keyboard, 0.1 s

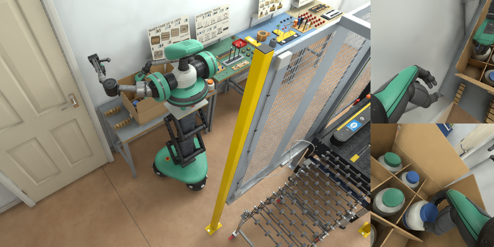R -383 1586 1713, -6 99 11, -81 1 -59, 48, tips 16 16 124, 24 79 126, 6 79 125, -10 43 56, -22 42 51. L -642 1383 1603, 3 97 -26, 10 -26 -96, 17, tips 15 -31 124, 24 -62 125, 6 -63 125, -10 -40 66, -21 -39 59. Base. Camera 1765, 1 78 63, 100 -1 0

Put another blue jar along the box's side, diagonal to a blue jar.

R> f12 x15
